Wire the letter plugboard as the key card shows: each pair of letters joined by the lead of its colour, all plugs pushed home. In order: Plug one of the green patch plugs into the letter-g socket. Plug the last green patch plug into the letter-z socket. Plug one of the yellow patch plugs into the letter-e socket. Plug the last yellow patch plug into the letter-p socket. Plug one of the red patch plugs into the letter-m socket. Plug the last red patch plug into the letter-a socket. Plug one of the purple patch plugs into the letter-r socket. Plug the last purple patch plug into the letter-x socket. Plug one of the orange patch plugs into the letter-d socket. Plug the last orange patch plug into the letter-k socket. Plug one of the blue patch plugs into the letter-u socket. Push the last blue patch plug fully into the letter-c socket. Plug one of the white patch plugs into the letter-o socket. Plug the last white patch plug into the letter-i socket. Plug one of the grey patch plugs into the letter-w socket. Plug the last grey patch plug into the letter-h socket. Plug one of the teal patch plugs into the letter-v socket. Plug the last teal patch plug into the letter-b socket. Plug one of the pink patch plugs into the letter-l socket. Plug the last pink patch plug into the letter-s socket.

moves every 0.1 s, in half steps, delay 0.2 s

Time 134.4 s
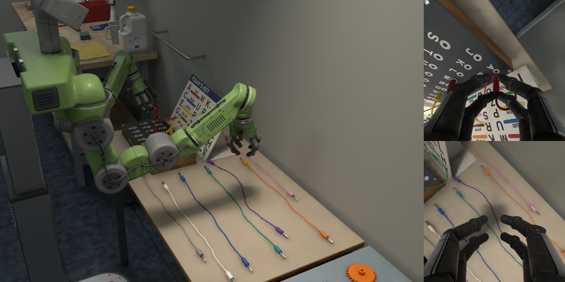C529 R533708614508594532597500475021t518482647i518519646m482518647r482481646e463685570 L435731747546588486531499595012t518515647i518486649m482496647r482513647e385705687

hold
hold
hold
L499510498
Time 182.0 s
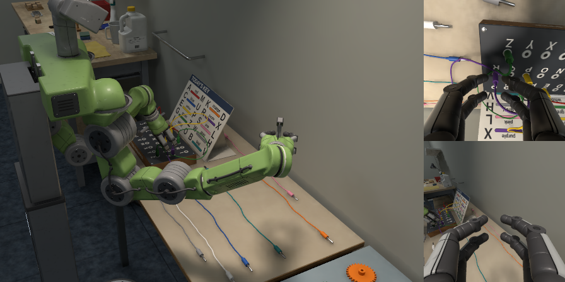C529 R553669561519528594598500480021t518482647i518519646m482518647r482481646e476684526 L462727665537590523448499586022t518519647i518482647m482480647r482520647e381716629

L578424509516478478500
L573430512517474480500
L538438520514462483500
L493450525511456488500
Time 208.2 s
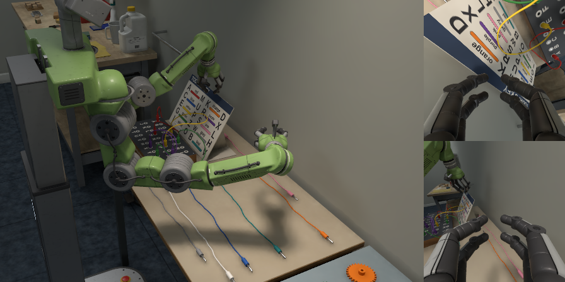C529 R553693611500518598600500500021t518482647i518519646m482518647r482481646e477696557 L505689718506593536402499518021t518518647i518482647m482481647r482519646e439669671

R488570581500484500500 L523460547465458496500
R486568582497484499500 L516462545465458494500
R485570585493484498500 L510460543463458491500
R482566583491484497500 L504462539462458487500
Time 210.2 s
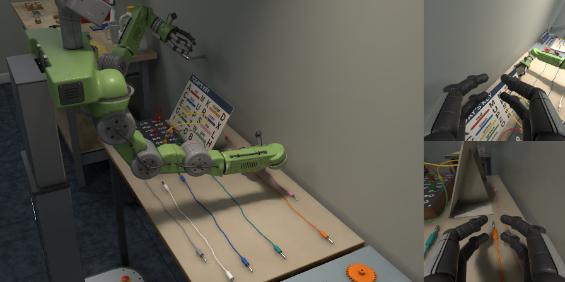C529 R541741664471544585594500533021t518482647i518519646m482518647r482481646e489699583 L474653741586541470467501406021t518518647i518482647m482481647r482519646e400667696

L451480486493492485500
L470488491498496492500
R499498498 L486494494
hold
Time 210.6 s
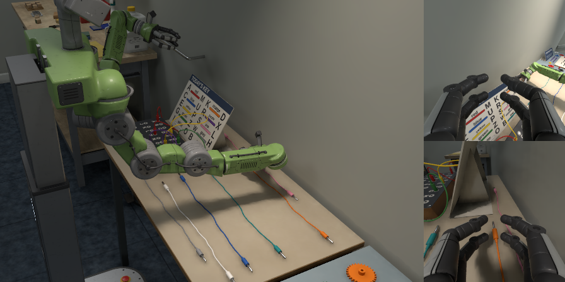C529 R542741664471544585594500533021t518482647i518519646m482518647r482481646e489699584 L463649738593529476475500403021t518518647i518482647m482481647r482519646e393677693

hold
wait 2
L499498496
R499498496 L500496494
hold
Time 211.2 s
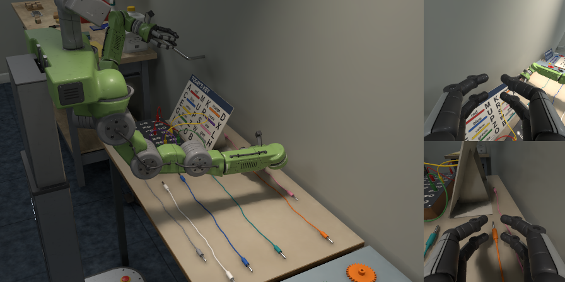C529 R542741664471544585594500533021t518482647i518519646m482518647r482481646e489699583 L462648738593529476475500403021t518518647i518482647m482481647r482519646e393677693

Le506544534
hold
hold
R499512503
R499528509
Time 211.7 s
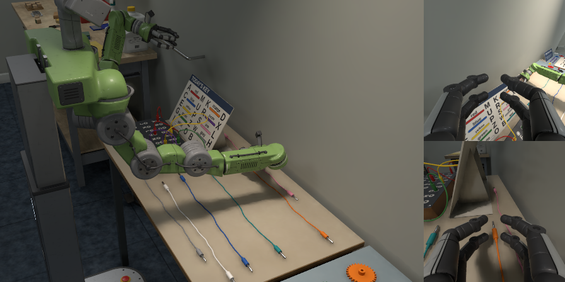C529 R542741663471544585594500533021t518482647i518519646m482518647r482481646e489699583 L463648738593529476475500403021t518518647i518482647m482481647r482519646e393677693

R497538511503500501500
R497540511
R496534508
R497524503
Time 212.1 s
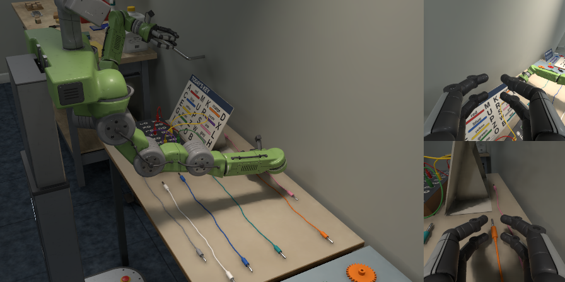C529 R541748666470543585594500533021t518482647i518519646m482518647r482481646e491699585 L463648738593529476475500403021t518518647i518482647m482481647r482519646e393677693

R496516501
R498510501
hold
R499502496
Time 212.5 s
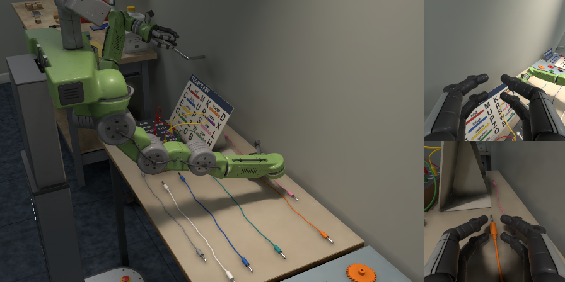C529 R541752667470543585594500533021t518482647i518519646m482518647r482481646e492700586 L462648738593529476475500403021t518518647i518482647m482481647r482519646e393677693

hold
Rr500501500
Rt500503500i500498500m500497500r500503500
Rt500505500i500496500m500495500r500505500
Rt500505500
Rt500505500i500496500m500494500r500506500
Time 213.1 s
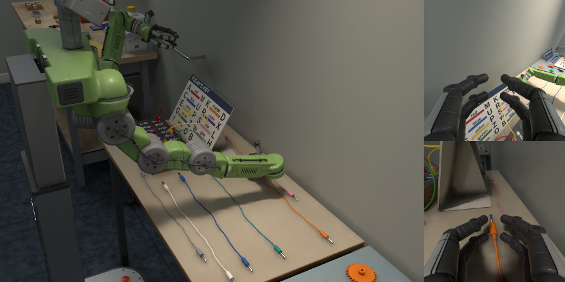C529 R541752667470543585594500533018t518483647i518518646m482517647r482481647e492700586 L462648738593529476475500403021t518518647i518482647m482481647r482519646e393677693

Rt500505500i500496500m500495500r500507499
Rt500505500i500496500m500495500r500507499
Rt500505500i500496500m500494500r500507499
Rt500505500i500496500m500494500r500507499
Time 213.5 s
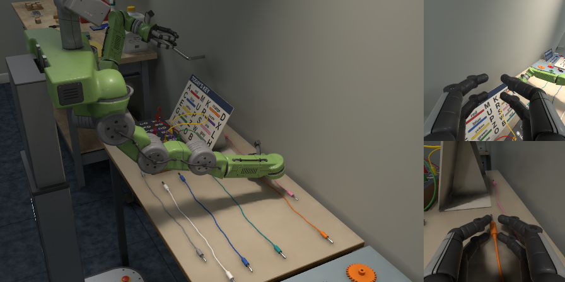C529 R541752667470543585594500533007t518490647i518513646m482511647r482484647e492700586 L462648737593529476475500403021t518518647i518482647m482481647r482519646e393677693

Ri500496500m500499499r500507499
Ri500496500m500500499r500502499
Ri500495500
Rt500503499i500497499m500495499r500506498
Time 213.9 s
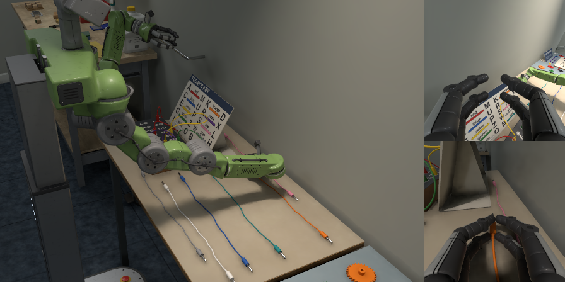C529 R541752667470543585594500533000t518495647i518509647m482508647r482487648e492700586 L462648738593529476475500403021t518518647i518482647m482481647r482519646e393677693

Rt500508496i500490495m500488495r500513495
Rt500513493i500483491m500481491r500520491
Rt500515492i500479489m500479489r500524489
Ri500480489m500479489
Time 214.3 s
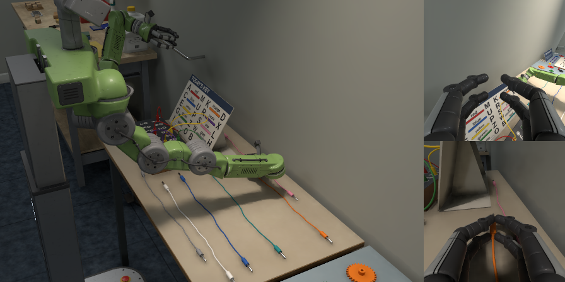C529 R541752667470543585594500533000t518496647i518507647m482506646r482487647e492700586 L462648738593529476475500403021t518518647i518482647m482481647r482519646e393677693

hold
hold
Rr500523489
hold
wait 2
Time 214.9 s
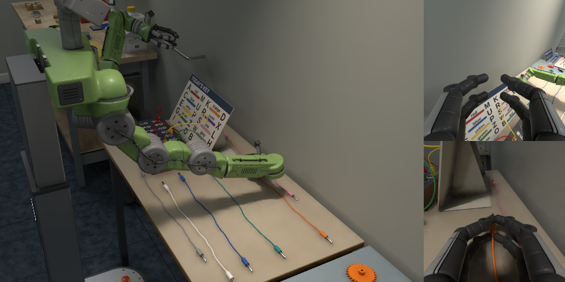C529 R541752667470543585594500533000t518497646i518507646m482505646r482488647e492700586 L462648738593529476475500403021t518518647i518482647m482481647r482519646e393677693

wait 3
R499500496
R497490497497500499500
R497474497495498497500
R489448493491496497500
R479428488486492494500
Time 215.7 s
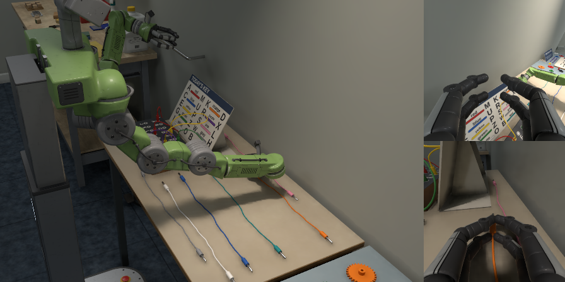C529 R541751667470545584594500533000t518497646i518507646m482505646r482488647e491700586 L463648738593529476475500403021t518518647i518482647m482481647r482519646e393677693

R462414479479488492500
R449404472474486490500
R444402469470486486500
R446402469469488487500
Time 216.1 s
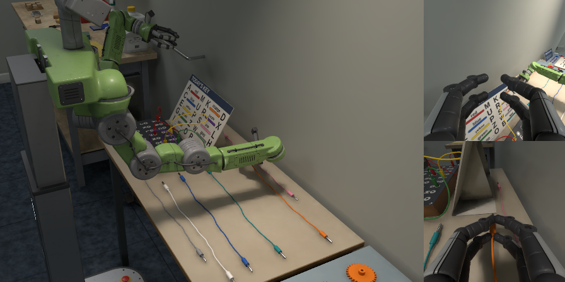C529 R536736664468557576592500538000t518497646i518507646m482505646r482488647e483696585 L463648738593529476475500403021t518518647i518482647m482481647r482519646e393677693

R454412475471490488500
R464426480474492490500
R472442486479492492500
R482462489486494494500
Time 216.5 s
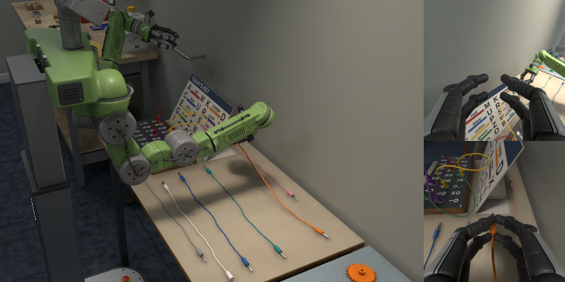C529 R525717658471574560590499545000t518497646i518507646m482505646r482488647e476686586 L462648738593529476475500403021t518518647i518482647m482481647r482519646e393677693

R490480495
hold
R499498496498498501500
hold
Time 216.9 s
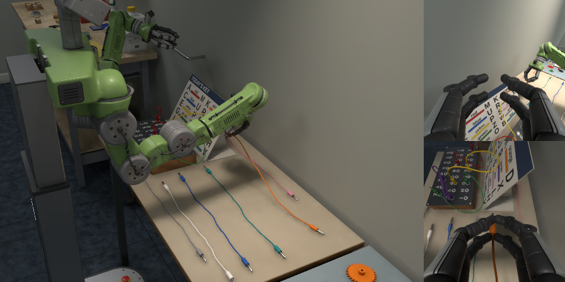C529 R522710656472580553588499547000t518497646i518507646m482505646r482488647e475682587 L462648738593529476475500403021t518518647i518482647m482481647r482519646e393677693

hold
hold
hold
hold
B492503500
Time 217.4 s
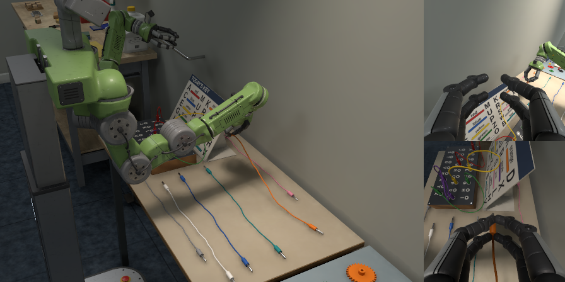C529 R522710656472581552588500548000t518497646i518507646m482505646r482488647e475681587 L462648738593529476475500403021t518518647i518482647m482481647r482519646e393677693

B479508500
L490496495499500498500 B465513500
B455517500
B447519500
